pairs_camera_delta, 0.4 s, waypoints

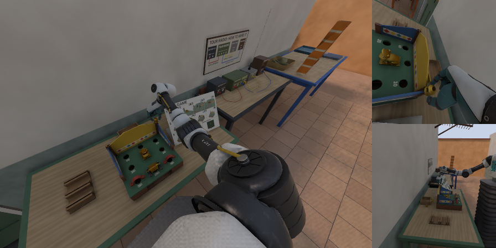R -202 -35 822, 1 69 72, -100 6 -5, 19, tips 13 23 125, 19 68 126, 7 45 69, -10 42 62, -22 41 56. Base. Head -46 46. Camera 784, 0 -69 -72

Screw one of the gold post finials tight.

position x=+0 y=+0 z=+0 grip=-18 thumb thumb_x=-9 thumb_y=+14 thumb_z=-1 index index_x=+10 index_y=-13 index_z=-2 middle middle_x=+0 middle_y=+0 middle_z=-1 ring ring_x=+0 ring_y=+0 ring_z=+0 little little_x=+1 little_y=+0 little_z=-1 | base forward=+0 left=+0 turn_left=+0.0
